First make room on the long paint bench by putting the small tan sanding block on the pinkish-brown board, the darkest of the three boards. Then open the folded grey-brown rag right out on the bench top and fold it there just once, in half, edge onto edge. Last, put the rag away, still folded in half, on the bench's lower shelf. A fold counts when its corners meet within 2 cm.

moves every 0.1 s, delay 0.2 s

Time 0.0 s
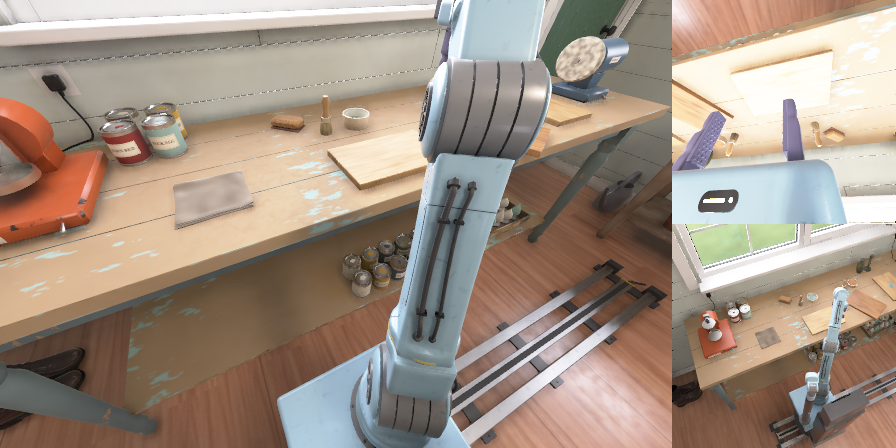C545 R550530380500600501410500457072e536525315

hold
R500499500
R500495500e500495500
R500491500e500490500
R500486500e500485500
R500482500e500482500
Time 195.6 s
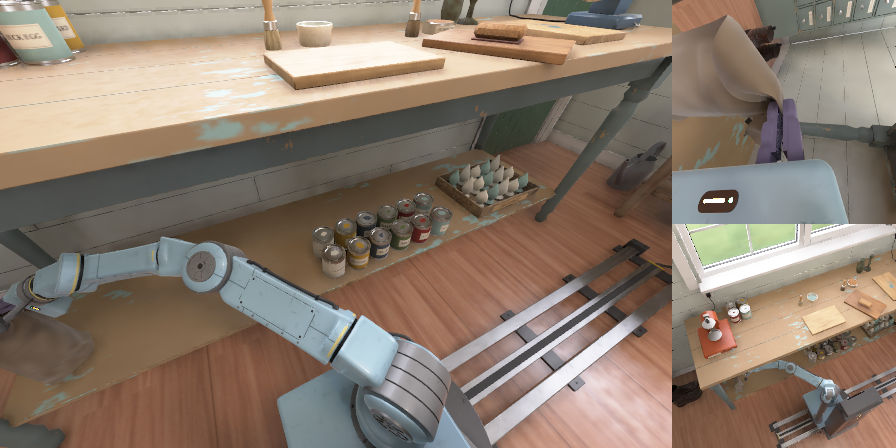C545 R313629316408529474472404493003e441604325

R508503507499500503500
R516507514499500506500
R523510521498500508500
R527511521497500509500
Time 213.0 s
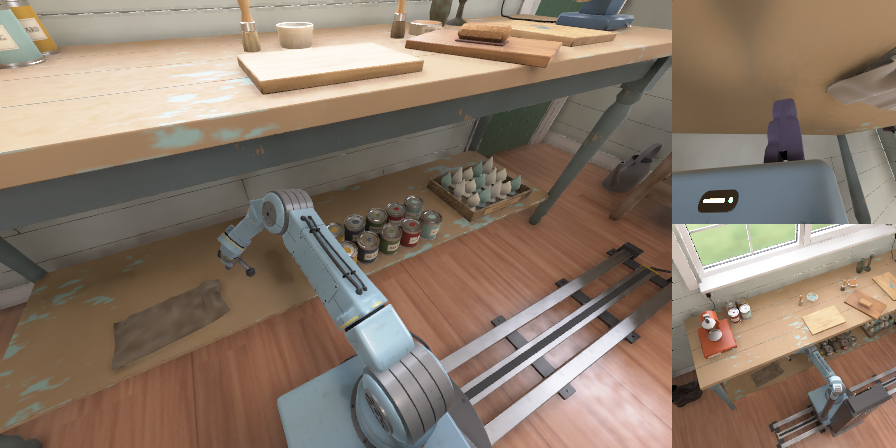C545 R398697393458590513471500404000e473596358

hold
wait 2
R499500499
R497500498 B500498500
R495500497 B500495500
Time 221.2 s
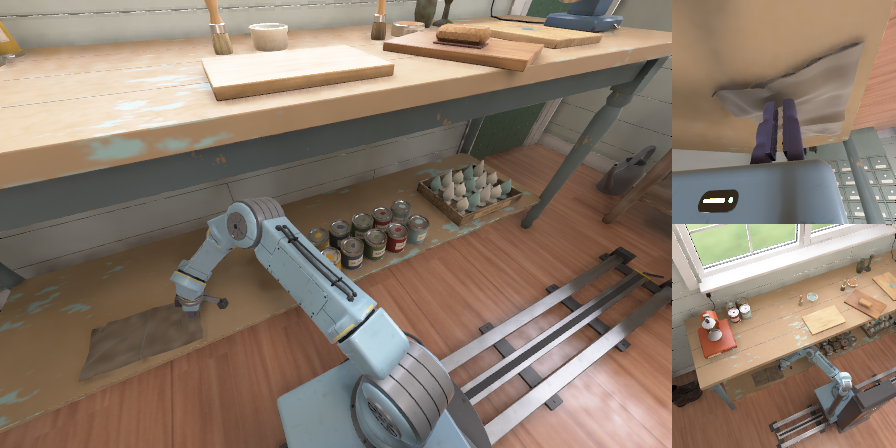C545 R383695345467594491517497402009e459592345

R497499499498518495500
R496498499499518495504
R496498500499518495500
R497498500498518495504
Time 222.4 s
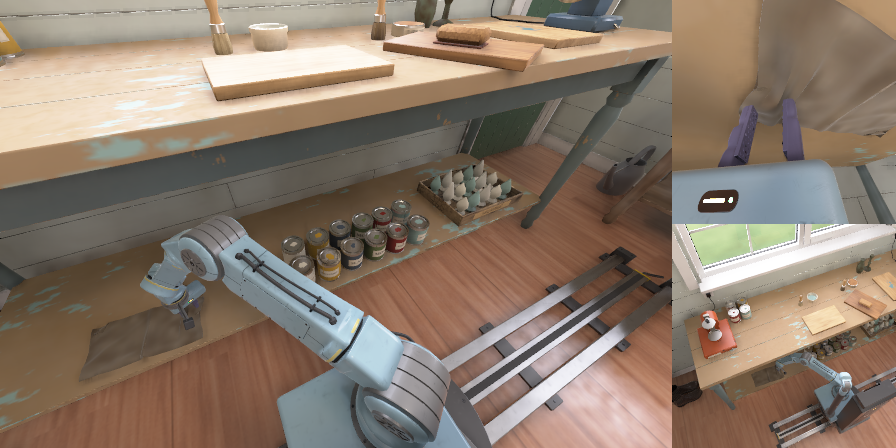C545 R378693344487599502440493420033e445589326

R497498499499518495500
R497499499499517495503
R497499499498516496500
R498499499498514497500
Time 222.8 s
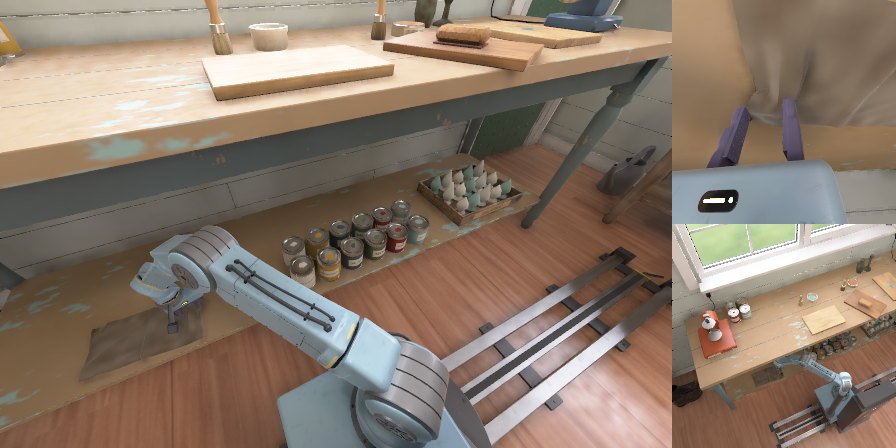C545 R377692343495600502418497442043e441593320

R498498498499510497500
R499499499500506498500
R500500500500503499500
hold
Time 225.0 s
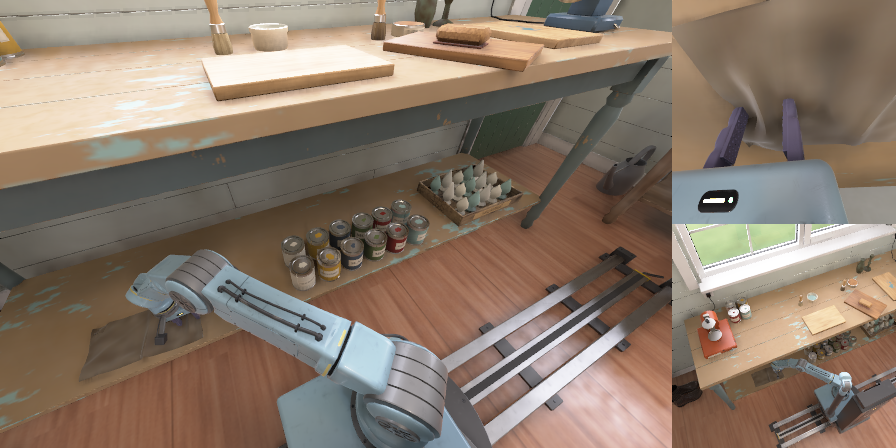C545 R374702340500600500410500457043e437604317

R500503500
R500504500
hold
hold
R500503500499500500469
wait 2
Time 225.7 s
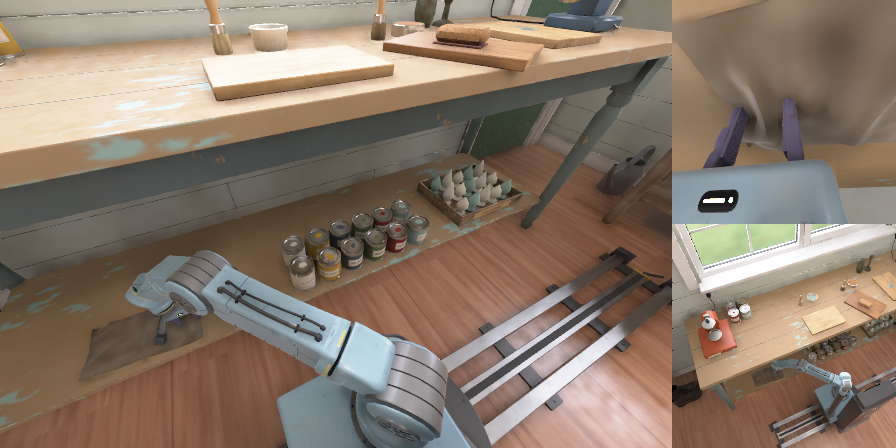C545 R374702340500600500410500457043e437605317

R501503500500500501500
hold
R500504499
R500503499500500500487
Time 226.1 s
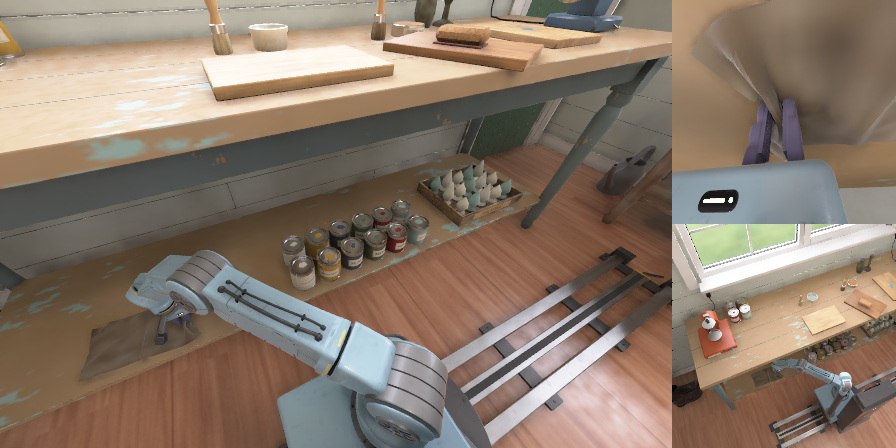C545 R374702341500600500410500457013e437605317

hold
hold
hold
hold
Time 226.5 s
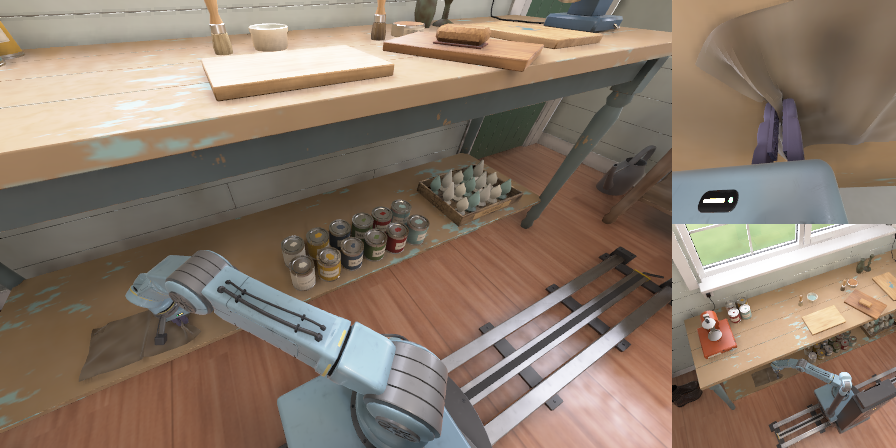C545 R374702340500600501410500457004e437604317

hold
R500497501503500500500
R499490502507500501500
R497483503511501501500
R496480505514501501500
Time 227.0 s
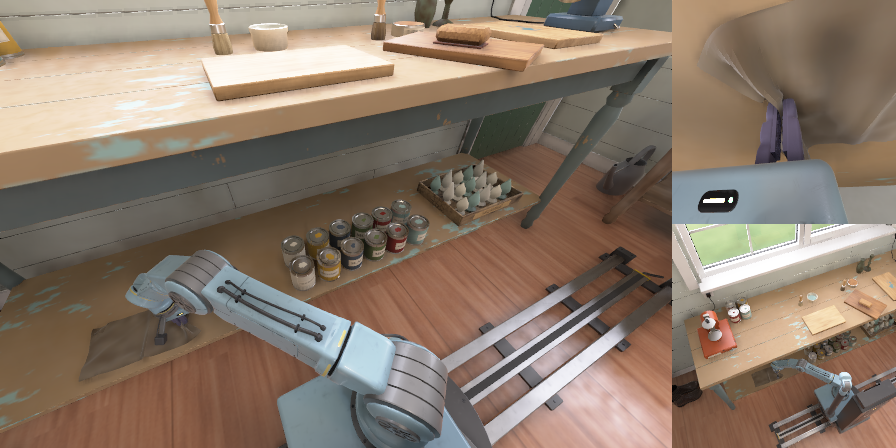C545 R374701341500600503410501457003e436602315

R496481507516501500500
R496483510516502499500
R495484511516503499500
R496484511516503499500
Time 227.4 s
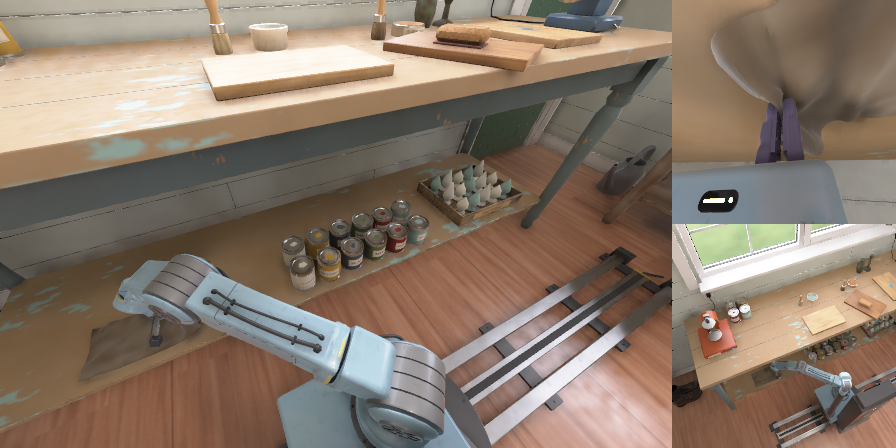C545 R372693343499597524409509460003e434596305

R496485509515502500500
R496487508513501500500
R497491506509501500500
R499494504506501499500
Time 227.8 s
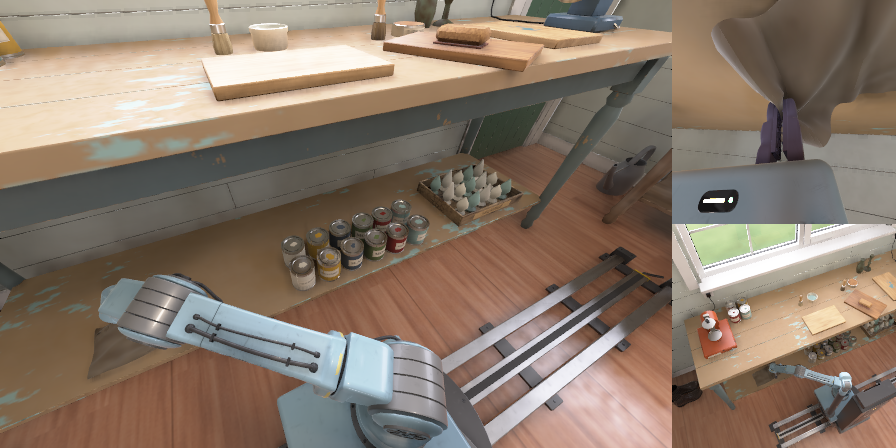C545 R371686347501590545408518466003e432596295

hold
hold
hold
hold
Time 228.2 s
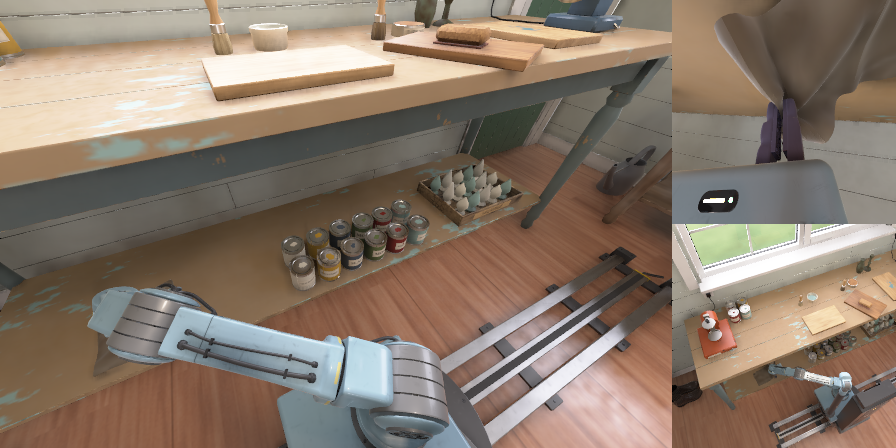C545 R370684349502586551408521468003e431597293

hold
R508502505499502497500
R514505511498503493500
R509510514496502493500
R499515512494501496500
R493518511493500498500
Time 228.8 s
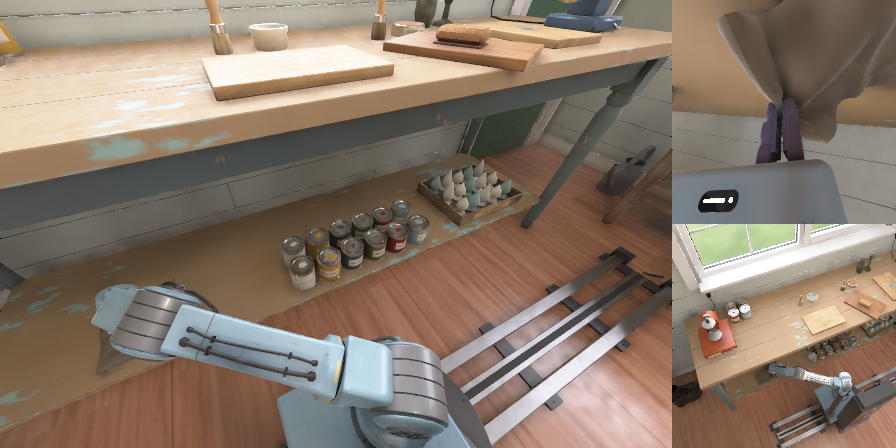C545 R373685351507586550408525470003e431598295

R490519510492499499500
R490517508493498502500
R491515507493498505500
R492514504492497507500
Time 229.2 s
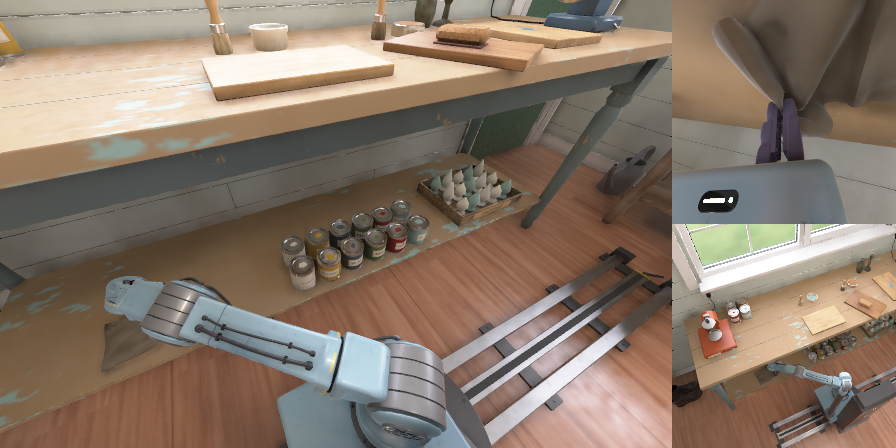C545 R370693356511591540409525467003e432612306

R495514500489497508500
R498510492486498505500
R502506487484498502500
R503505484483499501500
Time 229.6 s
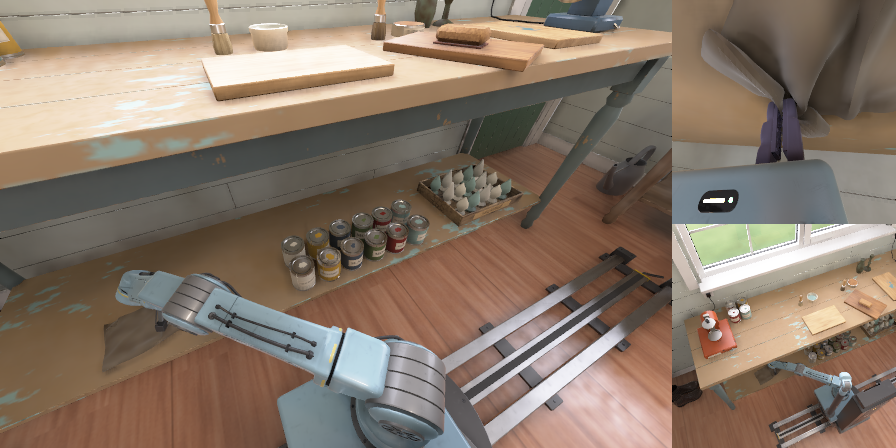C545 R368698357502596529409513461003e434614312

R503502486485499500500
R503502489489499500500
R502502493493500500500
R501501497496500500500
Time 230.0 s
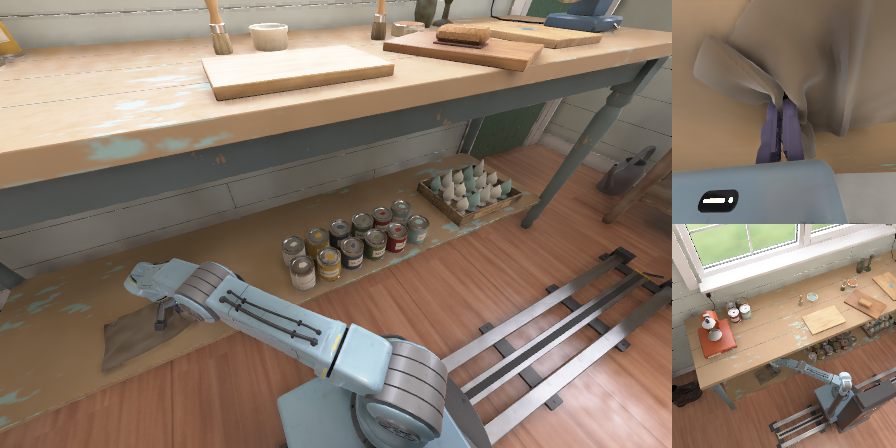C545 R369700352500600506409502458003e436615318

hold
hold
hold
R500500500500500500514
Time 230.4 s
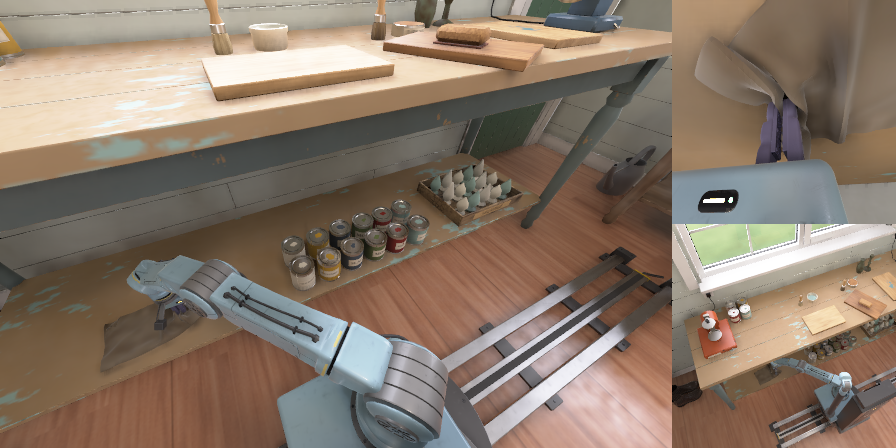C545 R369701350499600499410499457003e437616320

hold
hold
hold
R500500500500500500517
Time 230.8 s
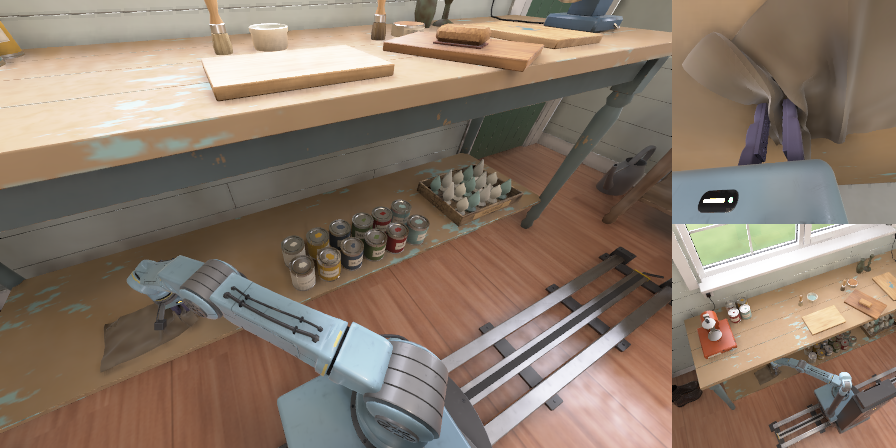C545 R369701350499600499410499457017e437616320

hold
hold
hold
R500499500500500500505
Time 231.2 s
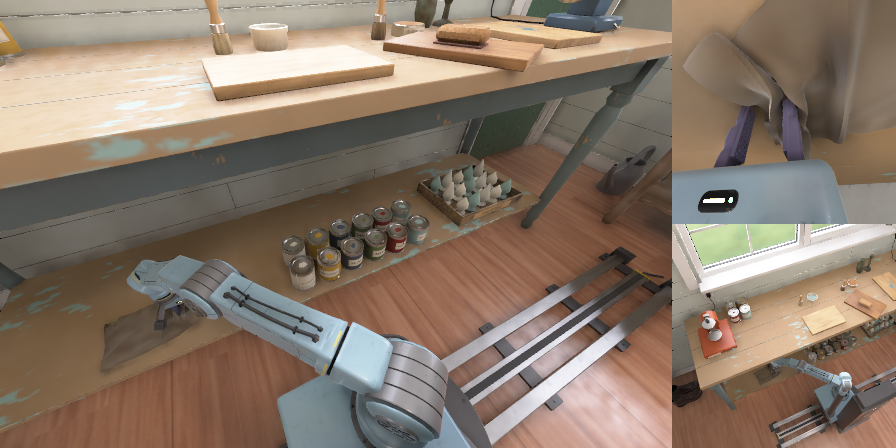C545 R369701350499600499410499457034e437616320

R501495499
R501488497500500500507
R502479495
R502474494500500500505
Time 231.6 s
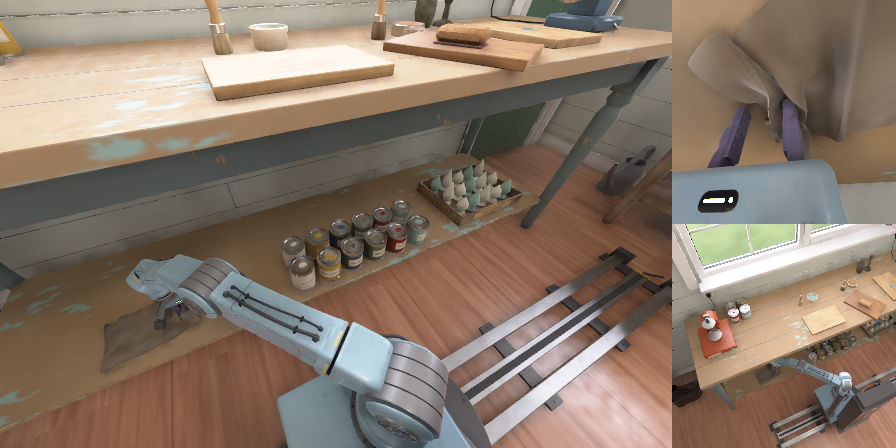C545 R370699350499600499410499457041e437614320

R502475495
R502482496
R501491498
hold
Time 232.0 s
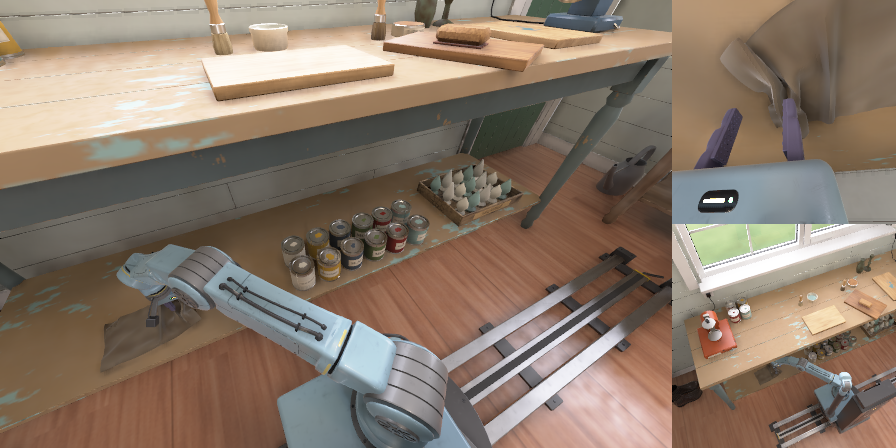C545 R370689347499600500410499457050e438603319

hold
hold
R502500505501496500496
R503501509502492501489
R504501513503488502500
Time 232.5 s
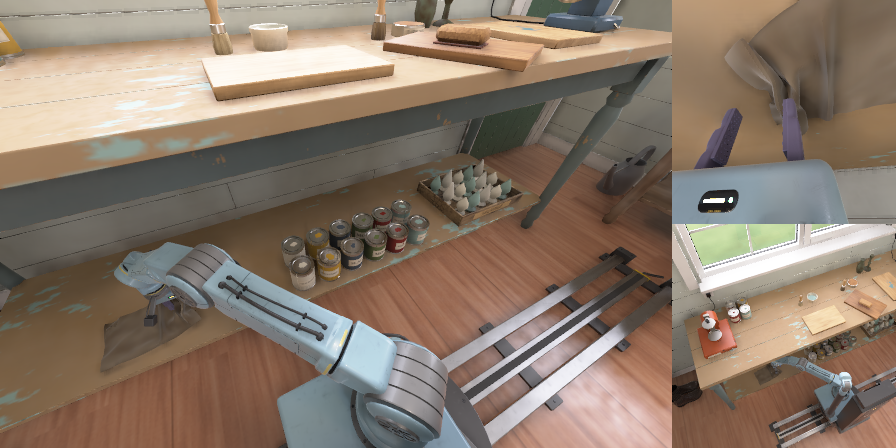C545 R370688347499600499410499457050e438601318

R504501516503485503492
R505501518503483504500
R505501518504483503491
R505501518504483503500
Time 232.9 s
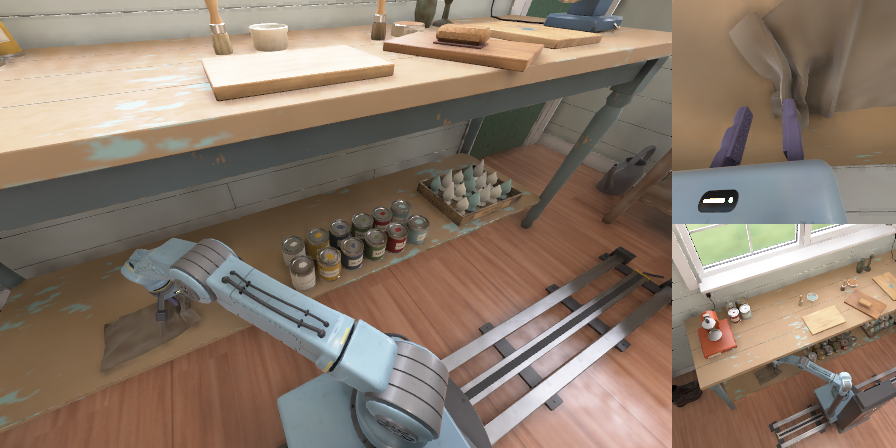C545 R372688353496600503420499440032e440599323

R504503518504483504493
R504505519504483505500
R503505518503484506495
R504506519503485507500
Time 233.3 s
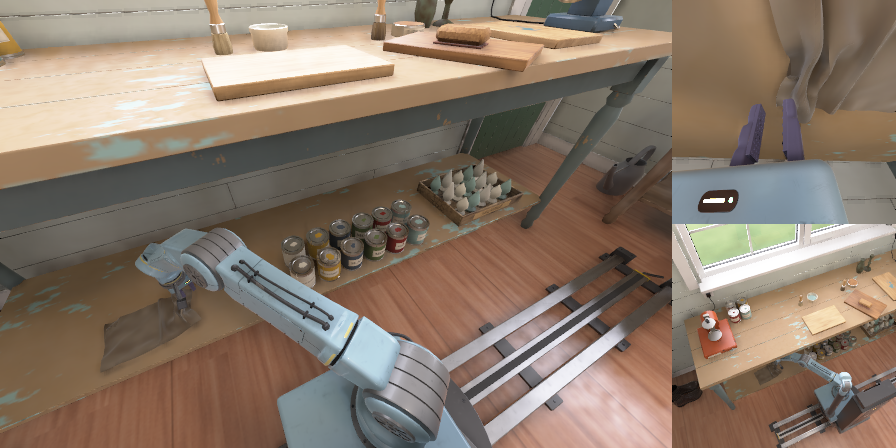C545 R374689360490599507435499424019e443598327

R503507518503485508496
R502508518503485509500
R502509518503485509500
R502509518503485509500
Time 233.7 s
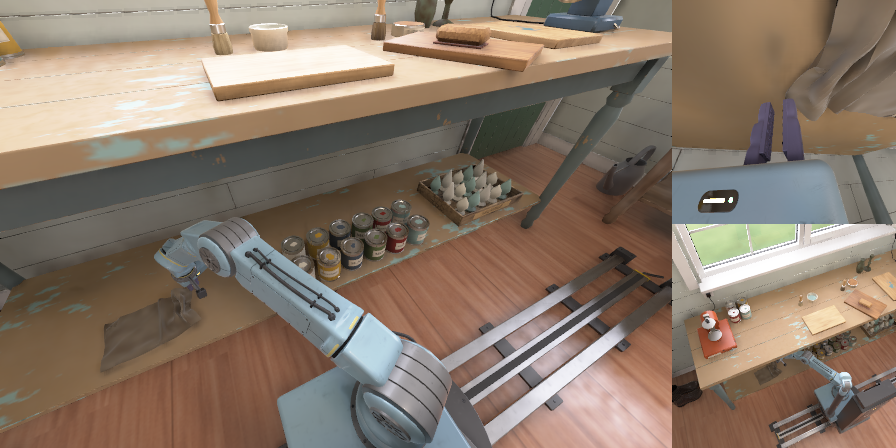C545 R375692368478597508455498411010e448598335

R502509518503485508490
R502507516502486508500
R502507514502488507500
R501504511502492505500
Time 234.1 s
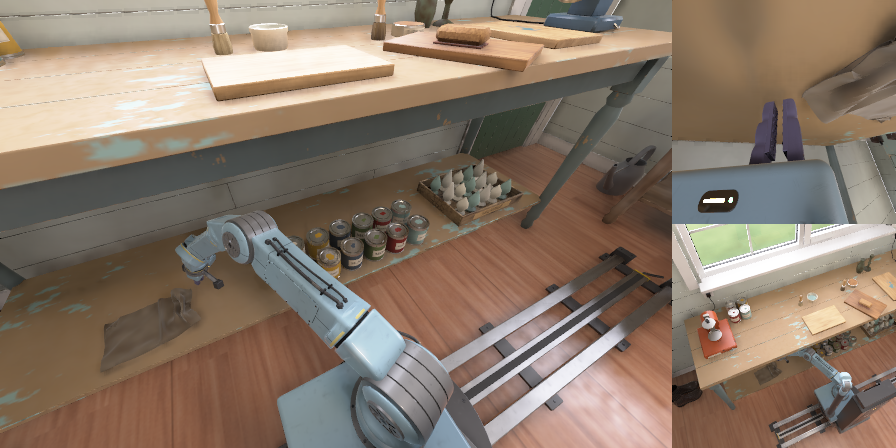C545 R376695376465593506477498403003e455602345

R501503506501495503500
R500501503501497502500
R500501502500499501500
R500501500
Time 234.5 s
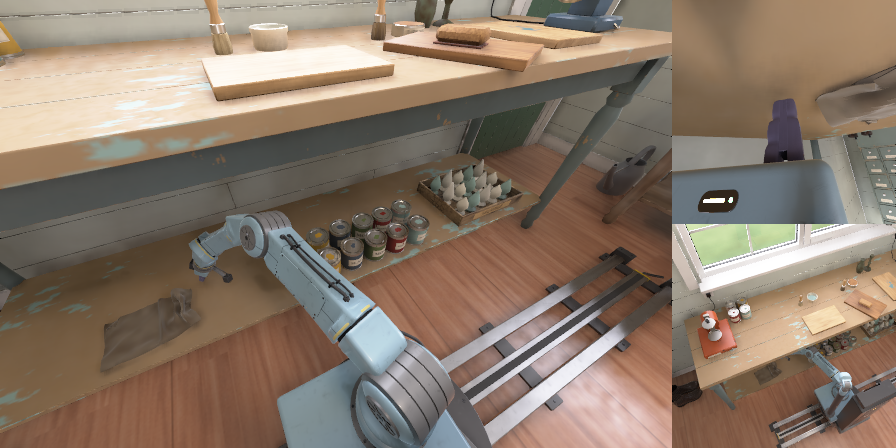C545 R377698381457590503492500400000e461607351

hold
hold
hold
R509499506500499502500
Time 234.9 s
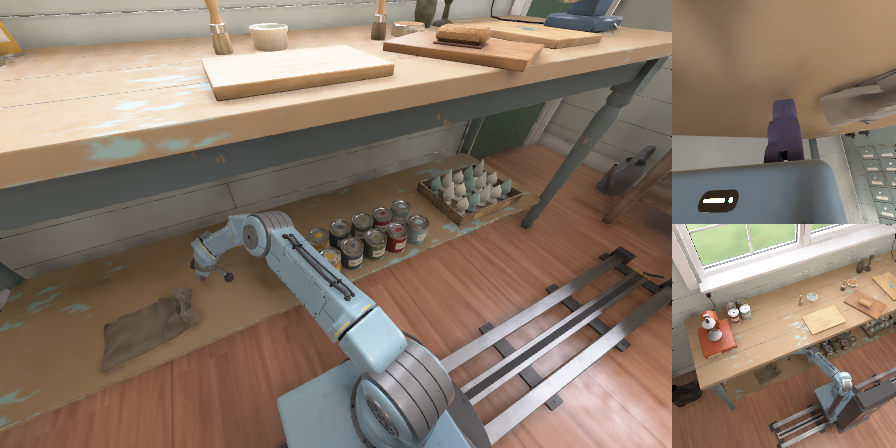C545 R377698381456590503492499400000e461607352

R518499513500498504500
R524499517500497506500
R525500517500496506500
R526500518500497506500
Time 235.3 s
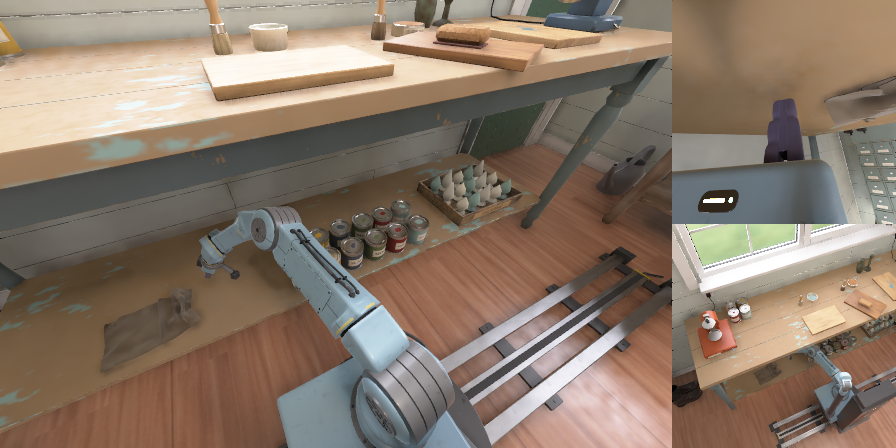C545 R382698385453588502494499400000e465606355

R525500517500497506500
R521500514500497506500
R515500510500498504500
R507500506500499502500
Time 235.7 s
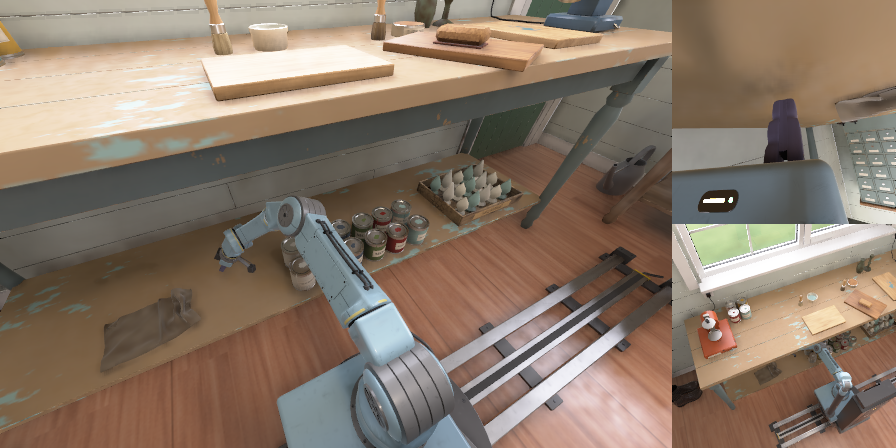C545 R393698392445584500499500400000e479607365

R502499502
hold
hold
R497500497499504498510
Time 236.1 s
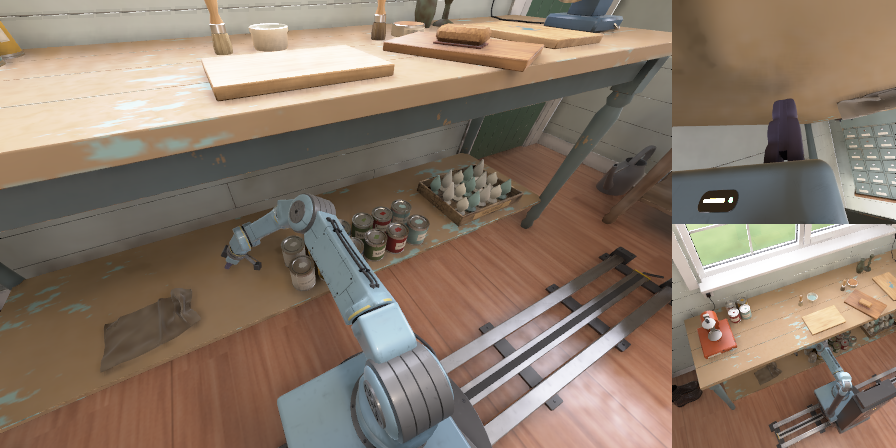C545 R396697394443582499501500400000e486608368

R494499493499508495508
R491497488498511493500
R491497486497513491505
R490497485498514491500
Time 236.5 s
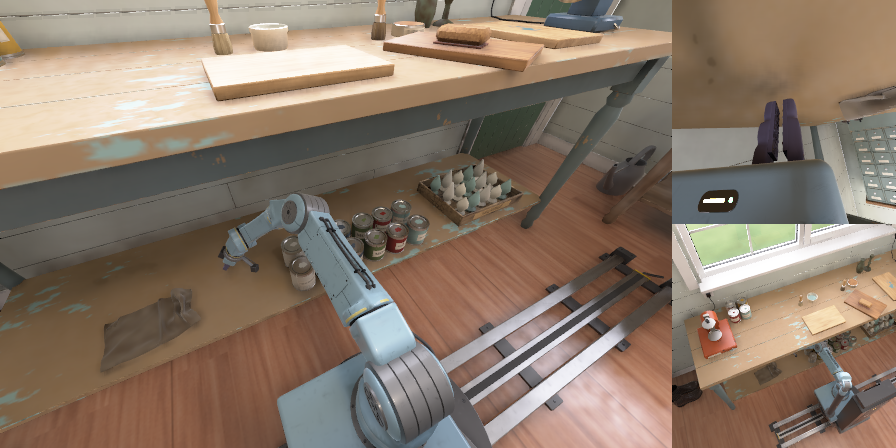C545 R394697392447585503493498400006e482605366

R489496485498515490510
R489497485498516490500
R489497484498516490504
R489497484498516490500
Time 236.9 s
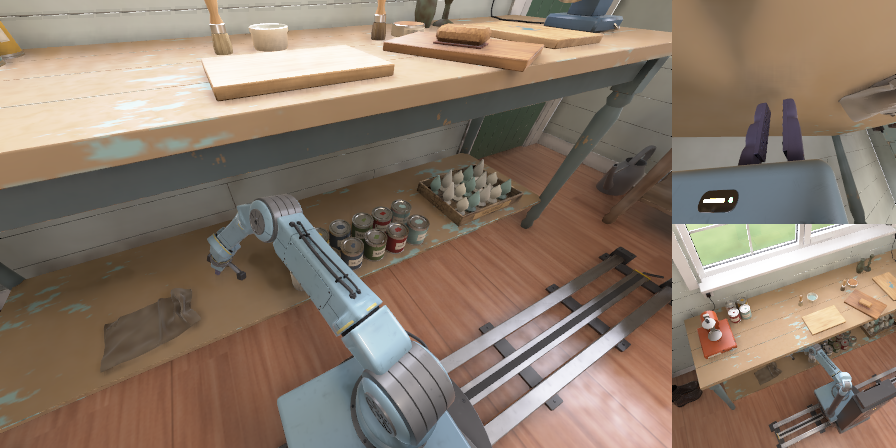C545 R389696385462592510468497405016e463596351

R489497484497516490505
R489498484497516491500
R489499484496516492504
R488500483495516493500
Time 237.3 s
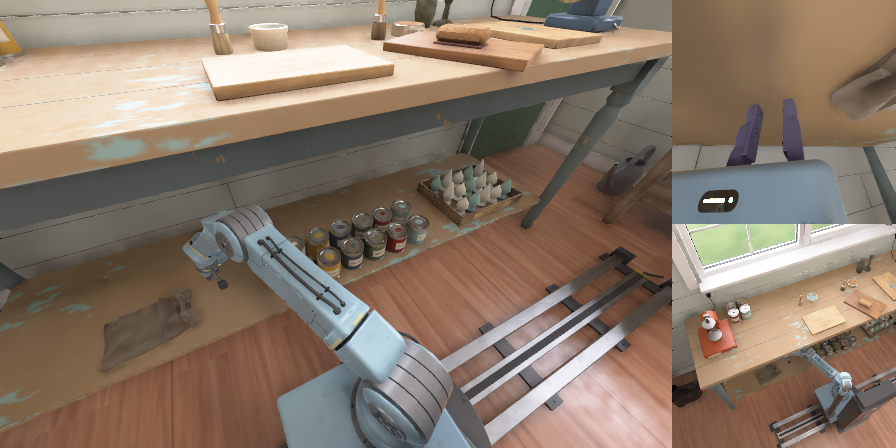C545 R385694379475596513449498414025e453595340

R488500484495516494505
R489500484495516494500
R489501483495516494505
R488501483495516494500
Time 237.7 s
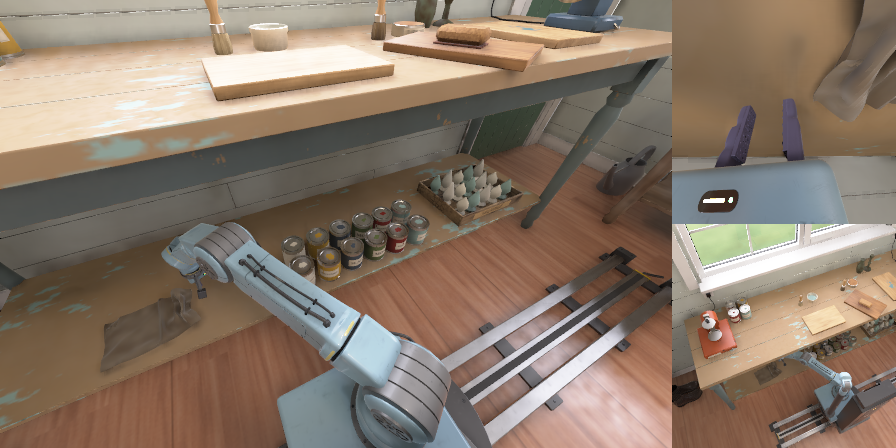C545 R380694372488599510429499429033e445600331

R488502484495516494503
R490502485496514495500
R493503488496512496500
R495507492497508497500
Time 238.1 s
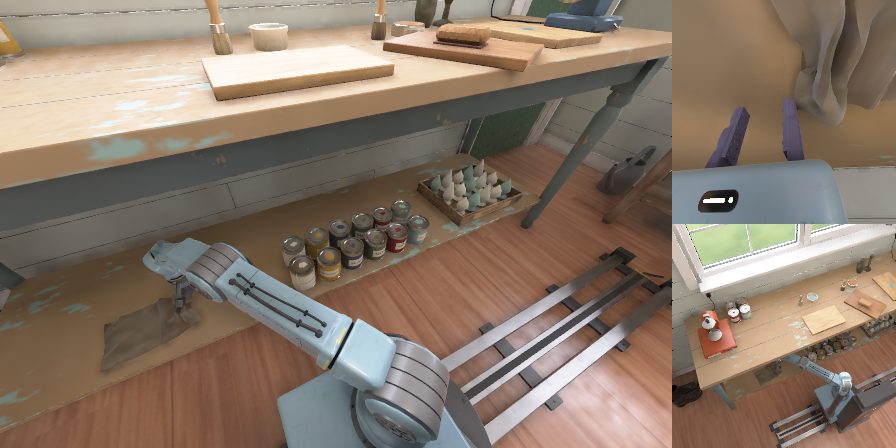C545 R375695364498600504414501448041e440609326

R497511495499504498500
R498513497
R499513499
R500509501
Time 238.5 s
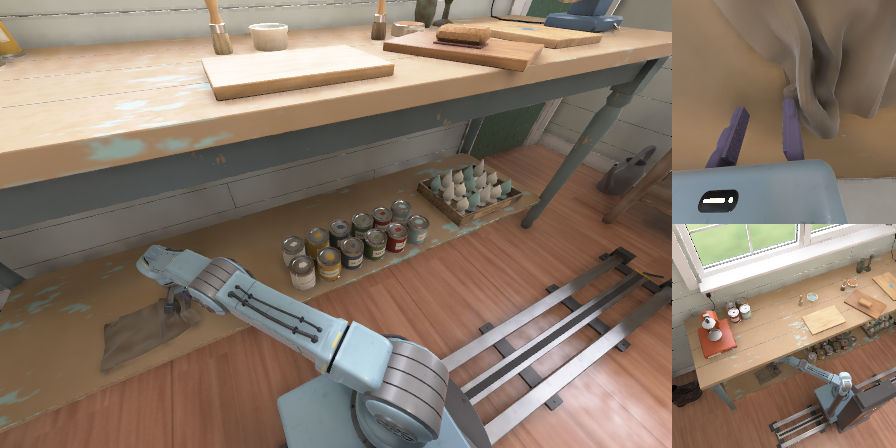C545 R373698361503600501410503458041e439618324

hold
hold
hold
hold
R500501500
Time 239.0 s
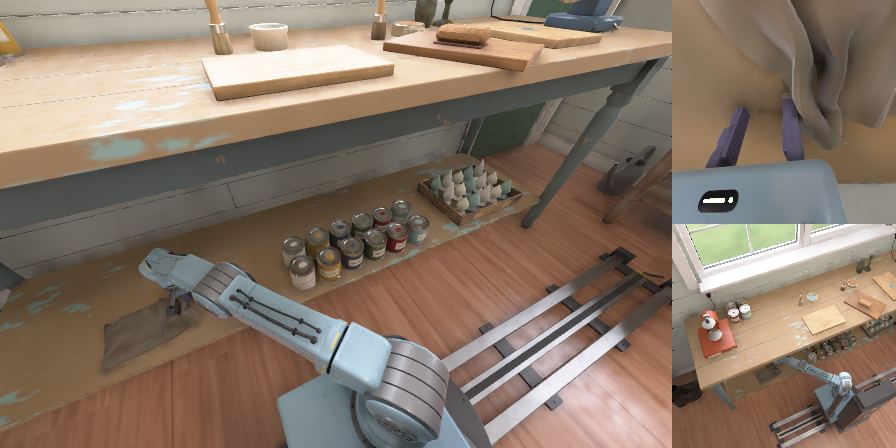C545 R373701361503600501410503457041e439623324

hold
R500502500
R500502500
hold
hold
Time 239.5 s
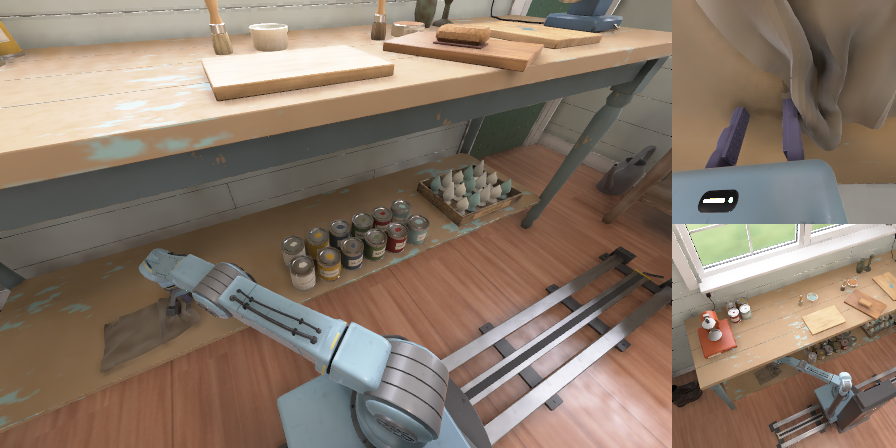C545 R373701361502600501410503457041e439623324

R500502500
hold
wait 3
R504502501
R511502505
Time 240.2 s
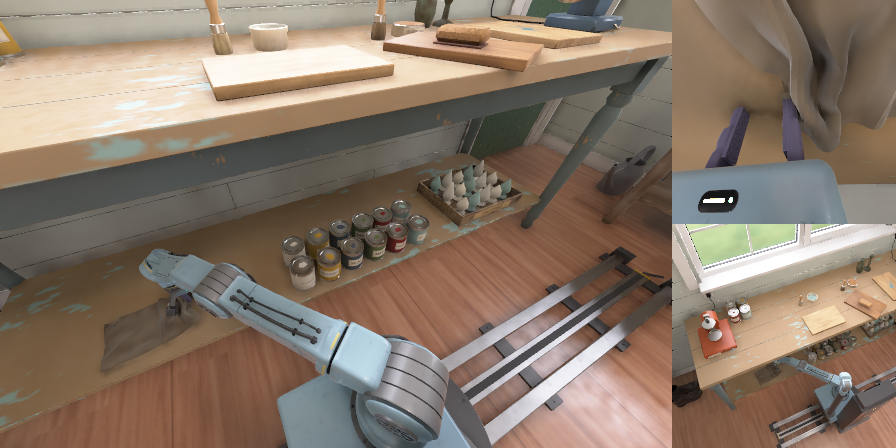C545 R373701361502600501410503457041e439623324

R517501508
R519501508
R519501508
R518501509
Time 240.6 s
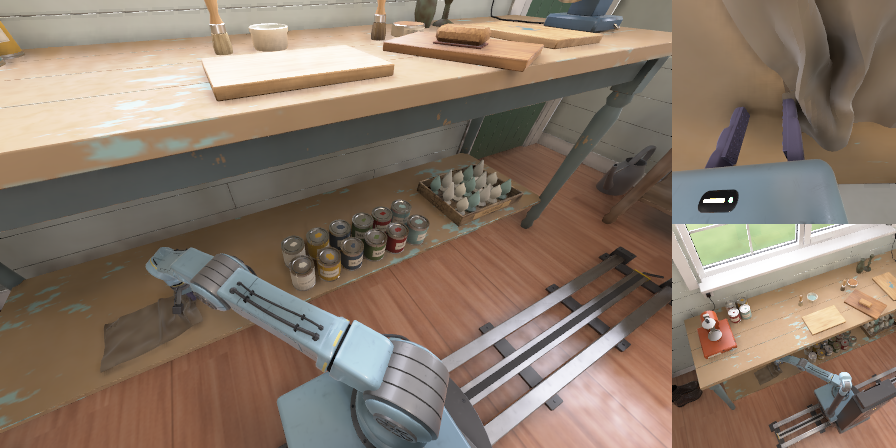C545 R378701364502600501410502457041e440614326

R518501509
R518501508
R517501507
R515501507
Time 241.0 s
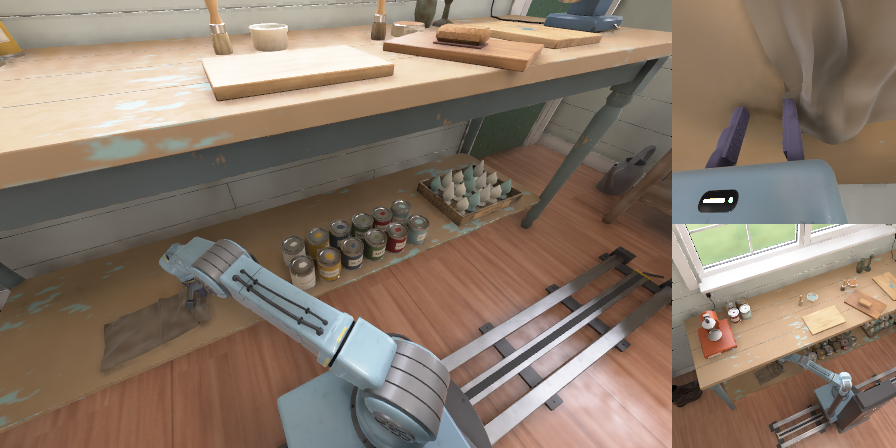C545 R385701367502600501410503457041e442609328

R511501505
hold
hold
R500501500
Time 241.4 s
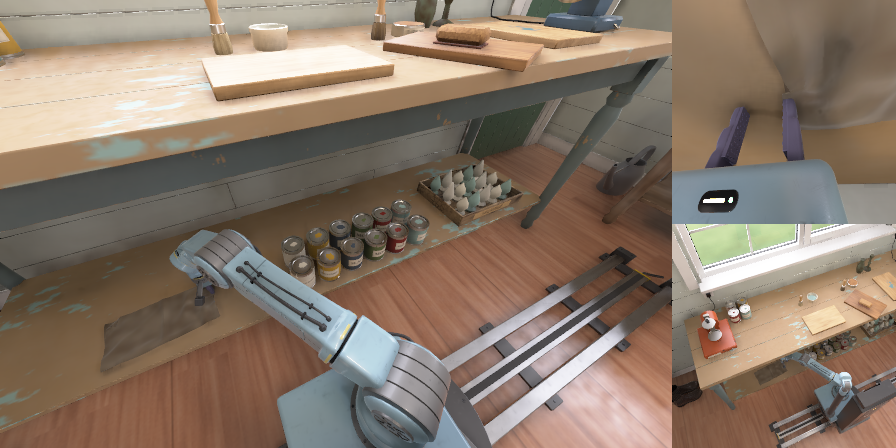C545 R390701369502600501410503457041e444604331

hold
R499496499499500501500
R498490498498500502500
R495485496
R491484492
R489487489
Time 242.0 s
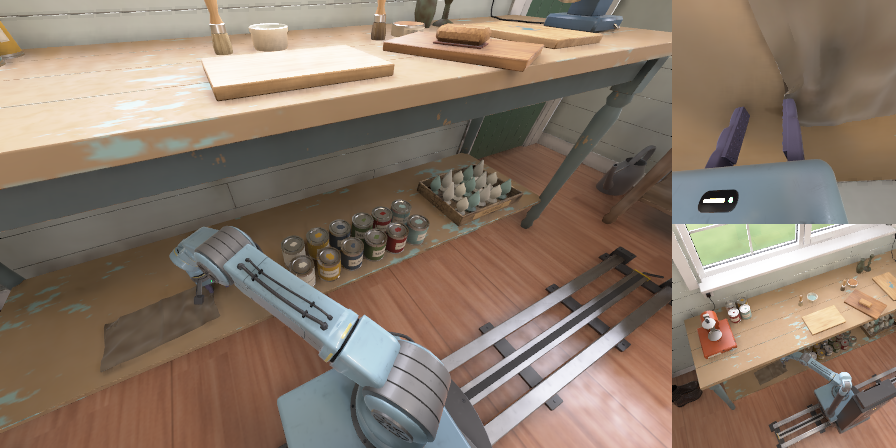C545 R390698369500600500410500457041e445601331

R491490491
R495494494
R498497498
hold
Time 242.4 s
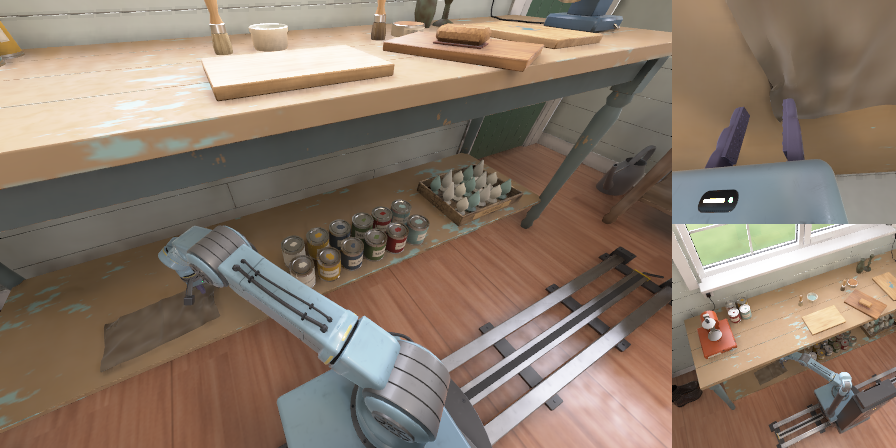C545 R386694365500600500410500457041e444599328

R500500500
hold
R498504501499500501500
R495512505499500502500
R495518506
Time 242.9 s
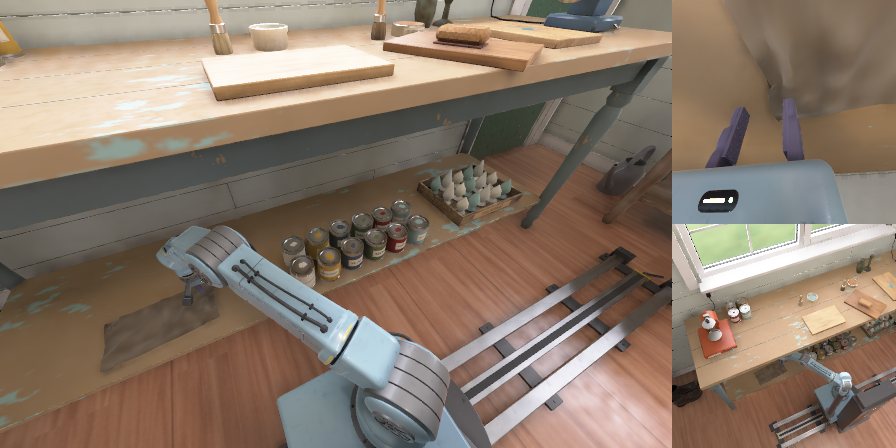C545 R386693365501600500410500457041e444599328

R497517503
R499511501
R500505500
R500501500
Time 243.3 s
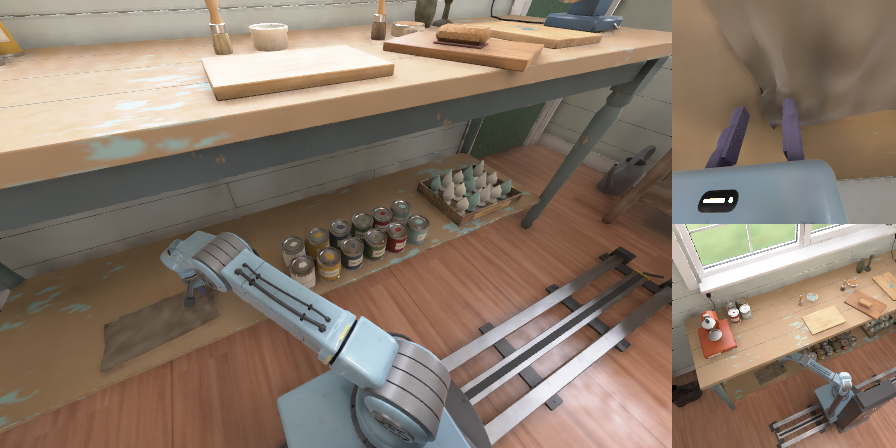C545 R384699366499600499410498457041e443606330

hold
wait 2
R500501500
R500502500
hold
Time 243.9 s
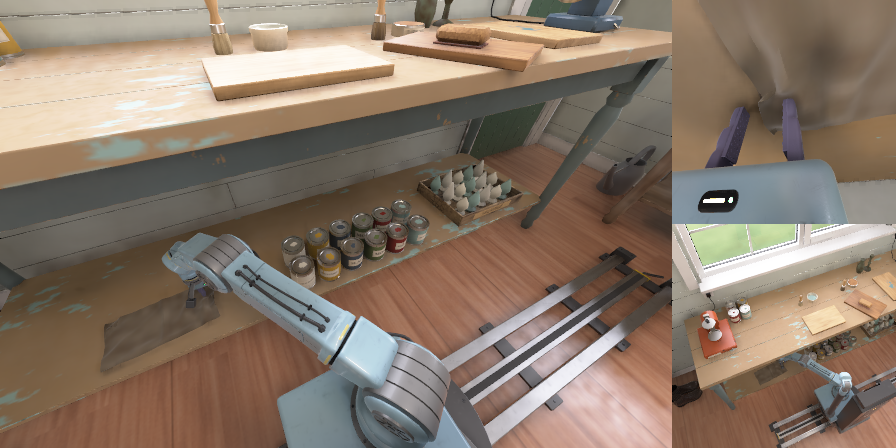C545 R384701366499600499410498457041e443607330

R500501500
R500502500
hold
R500502500
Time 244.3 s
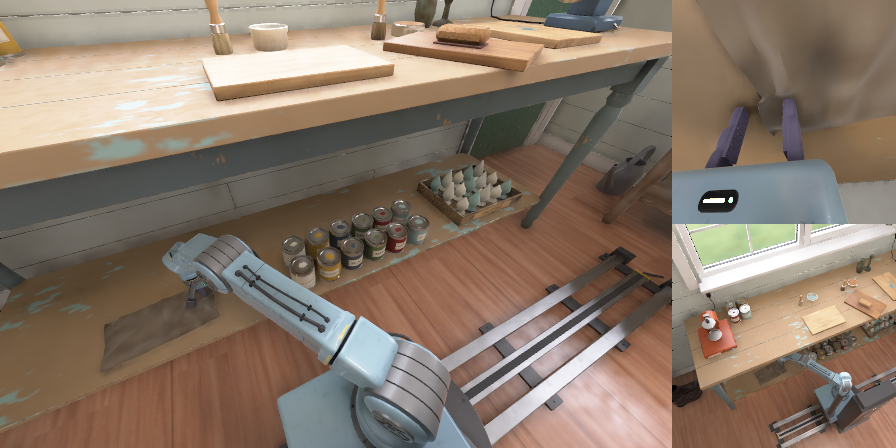C545 R384701366499600499410498457041e443607330

R500502500
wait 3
R500502500500500500471
hold
hold
